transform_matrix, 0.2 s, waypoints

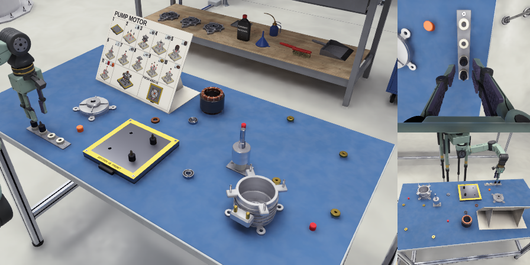R 691 221 99, 0 0 -100, -96 29 0, 34. Base. Camera -122 -608 796, 75 25 -61, 31 -95 0
matrix: -0.295 -0.956 0.000 0.691 -0.956 0.295 -0.003 0.221 0.003 -0.001 -1.000 0.099; gripper: 0.034
base: 0.000 0.000 0.000

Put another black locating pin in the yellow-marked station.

matrix: -0.294 -0.956 -0.002 0.691 -0.956 0.294 -0.002 0.222 0.003 0.001 -1.000 0.086
